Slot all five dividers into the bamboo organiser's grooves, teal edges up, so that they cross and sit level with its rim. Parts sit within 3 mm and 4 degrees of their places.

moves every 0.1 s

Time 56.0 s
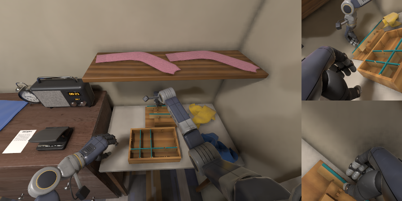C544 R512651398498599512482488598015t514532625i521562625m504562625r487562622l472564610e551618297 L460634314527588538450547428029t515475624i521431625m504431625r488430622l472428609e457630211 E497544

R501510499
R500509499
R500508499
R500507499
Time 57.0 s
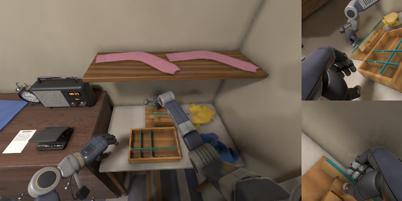C544 R512656398498599512482488598015t515532625i521561625m504561625r487562622l472564610e551619296 L460634314527588538450547428029t515475624i521431625m504431625r488430622l472428609e457630211 E497544

Ri500495500m500495500r500495500l500494500
R500500500i500495500m500495500r500495500l501494500
Ri500495500m500495500r500495500l501494500
Ri500495500m500495500r500495500l500495500
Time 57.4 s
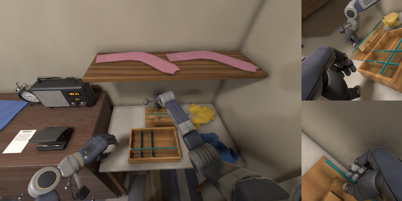C544 R512656398498599512482488598008t515531625i521555626m504555626r487555622l473555610e551618296 L460634314527588538450547428029t515475624i521431625m504431625r488430622l472428609e457630211 E497544

Ri500495500m500495500r500495500
Rt501510497i500497498m500499499r500496500l500497499
hold
hold
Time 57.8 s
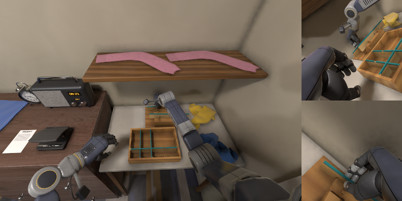C544 R512657398498599512482488598001t515536624i521553625m504553625r487550622l472552609e551618296 L460634314527588538450547428029t515475624i521431625m504431625r488430622l472428609e457630211 E497544

Rt501507499i499495499m500499500r500498500l500498500
Rt501507498i499493498r501498499
Rt501508498i499492497m500498499r501497499
Rt501510497i500492497m500498499r501497498
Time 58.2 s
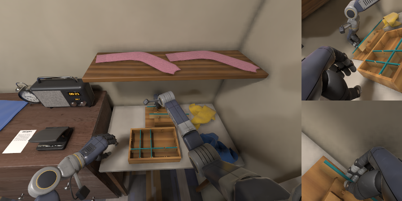C544 R512657398498599512482488598000t515537624i521552625m504552624r488549622l472550609e551618296 L460634314527588538450547428029t515475624i521431625m504431625r488430622l472428609e457630211 E497544

R500499499t501511497i500492497
R500496499500499500500t501512496i499491496m501498499r500498499
R500493499500498500500t501513496i499490496r500499499
R501491499501497500500t501515495m500497499
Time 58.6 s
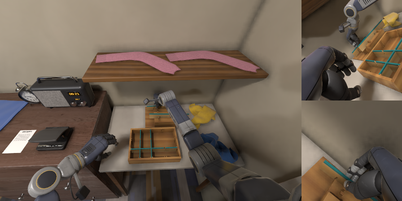C544 R512655398497599512480488597000t515537624i521552625m505551624r488549621l472550609e551618296 L460634314527588538450547428029t515475624i521431625m504431625r488430622l472428609e457630211 E497544

R501489498501497500500
R501487498501497500500t501517494i498488495
R500486499
R500491499501499500500t501518493i499487494m501496498
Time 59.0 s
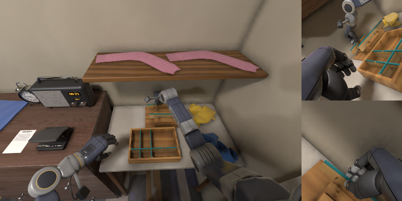C544 R512650398497599513476487596000t515538624i520552625m504551625r488549621l472550609e552618296 L460634314527588538450547428029t515475624i521431625m504431625r488430622l472428609e457630211 E497544

Rt502519493i499486494
Rt502521492i499485494m501495498l500499500
hold
R501498499t502523490i499484492m500494497r501497499
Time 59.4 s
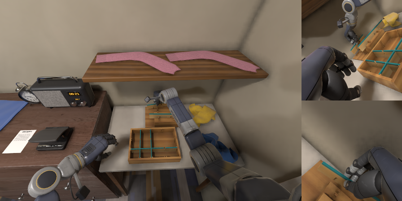C544 R512650398497599513476486596000t516537624i524551625m505551625r487550621l472549609e552618296 L460634314527588538450547428029t515475624i521431625m504431625r488430622l472428609e457630211 E497544

R504492495500502501500
R508485490501503501500t502526489
R508481486502503500500t503526489i502482492m500494497r500498499
R507478484503502500500t503527488i503481491
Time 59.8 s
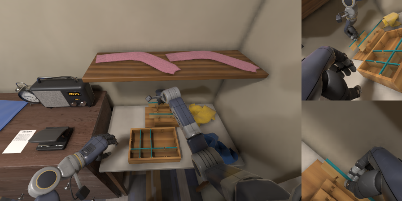C544 R515643393497599516480484597000t515538624i519552625m504551625r488548621l472549609e553621293 L460634314527588538450547428029t515475624i521431625m504431625r488430622l472428609e457630211 E497544

R506476481505501501500
R505476478507500502500t502528487i500480490m501493496
R505480474507498501500t502529486i500479490
R505486469505497501500t502530485i499479489
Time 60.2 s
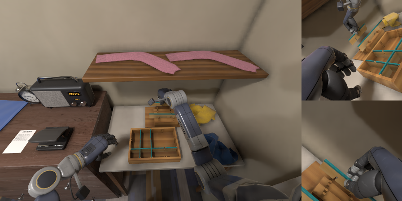C544 R517634384495597526479474594000t516538624i520552625m504551625r488549621l472549609e556626285 L460634314527588538450547428029t515475624i521431625m504431625r488430622l472428609e457630211 E497544

R504491467502495501500
R503495466500492500500t502532484i498478489m500492496
R502498467498488499500t502533483m500492495r500497499
R502499469497484499500t502534482i497478488m501491495
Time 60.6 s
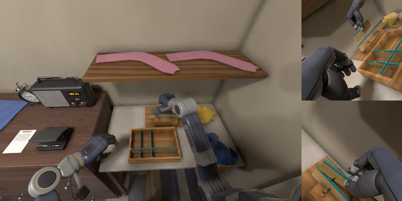C544 R518632369491597524466474590000t516538624i521552625m504550624r487549621l472549609e558631275 L460634314527588538450547428029t515475624i521431625m504431625r488430622l472428609e457630211 E497544

R502500472497481499500
R501501474496481498500t502536481i497477487r501496498
R500501477496482498500
R500502480496483498500t502537479i497476486m499490494r501495498
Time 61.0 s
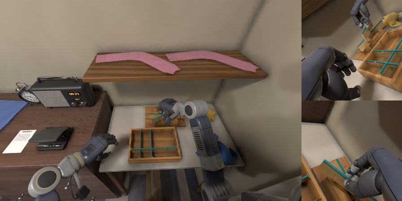C544 R519632358488598517442479579000t516538624i521551625m506550624r487549621l472549609e560632271 L460634314527588538450547428029t515475624i521431625m504431625r488430622l472428609e457630211 E497544

R500503481497483498500
R500504481497483498500
R501505482497483498500
R501505483497484497500
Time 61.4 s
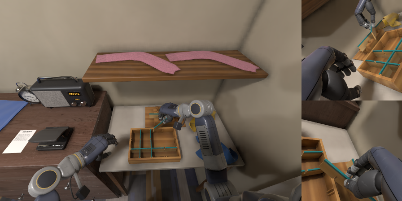C544 R519635350488599509423485562000t516539624i521552625m504550624r487548621l472549609e562632271 L460634314527588538450547428029t515475624i521431625m504431625r488430622l472428609e457630211 E497544

R501505484497484497500e507498504
R501506484498483498500
R502506484498483498500
R501505484498484498500
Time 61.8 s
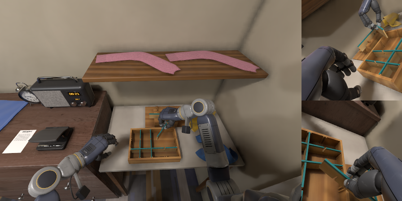C544 R520637343490599504409489540000t516539624i521552625m504550624r487548621l472549609e564632272 L460634314527588538450547428029t515475624i521431625m504431625r488430622l472428609e457630211 E497544

R501505485498484498500
R501506485499483498500
R500506485499483497500
R500506486499483497500t501537479i497474486
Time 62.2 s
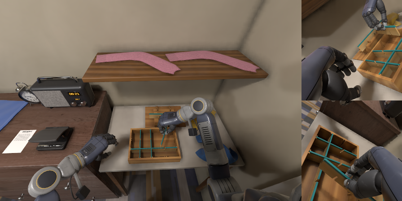C544 R520640337494600500402494516000t516539624i521552625m504550624r487548621l472549609e565631274 L460634314527588538450547428029t515475624i521431625m504431625r488430622l472428609e457630211 E497544

R499506487499483498500
R499507488499484498500
R499508488499483498500
R499507488499484499500
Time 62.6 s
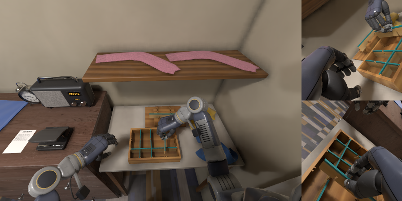C544 R520643332497600497401496490000t516539624i521552625m504550624r487548621l472549609e566630276 L460634314527588538450547428029t515475624i521431625m504431625r488430622l472428609e457630211 E497544

R499504492500491500500
R500501497500497500500
hold
Rt500537479i497474485
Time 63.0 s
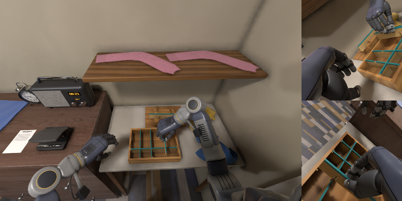C544 R520644330497600497401496485000t516539624i521552625m504550624r487548621l472549609e566630276 L460634314527588538450547428029t515475624i521431625m504431625r488430622l472428609e457630211 E497544

hold
R499500499
R499502499500499501500
R499502499500497502500
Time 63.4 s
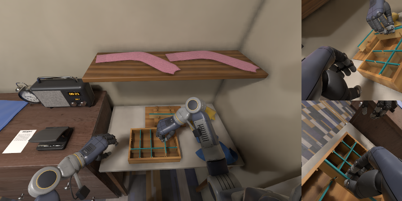C544 R519645330496600497401495483000t516539624i521552625m504550624r487548621l472549609e566630276 L460634314527588538450547428029t515475624i521431625m504431625r488430622l472428609e457630211 E497544

R500501499501498503500
R500500500501499502500
R500500499
hold
Rt499537480m501491495
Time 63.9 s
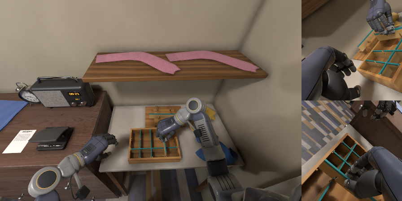C544 R519645330494600497402493482000t516539624i521552625m504550624r487548621l472549609e566630276 L460634314527588538450547428029t515475624i521431625m504431625r488430622l472428609e457630211 E497544

hold
R501500499
R502501499
R501502499
R500502499
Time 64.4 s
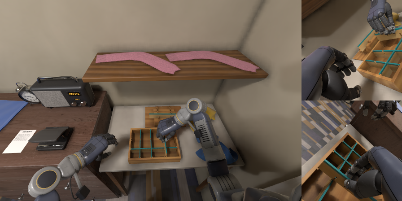C544 R520646330494600497402493482000t516538624i521551625m505550624r487548621l472549609e566630275 L460634314527588538450547428029t515475624i521431625m504431625r488430622l472428609e457630211 E497544

R500502499
R500503499
R500503499
R500503499
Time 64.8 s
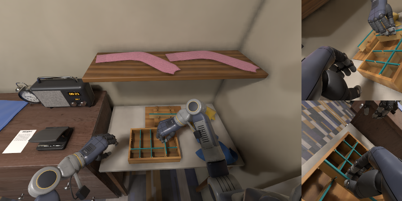C544 R520647330494600497402493482000t516538624i521551625m505550624r487548621l472549609e566630275 L460634314527588538450547428029t515475624i521431625m504431625r488430622l472428609e457630211 E497544

R500502498
hold
hold
hold
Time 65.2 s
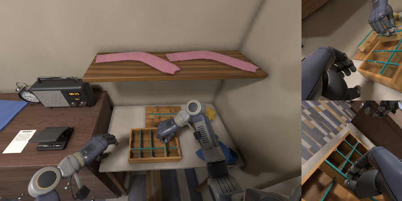C544 R520648330494600497402493482000t516538624i521551625m505550624r487548621l472549609e565631274 L460634314527588538450547428029t515475624i521431625m504431625r488430622l472428609e457630211 E497544

hold
R500501500500500499500
R499502500500501499500
R499504500
R500506499
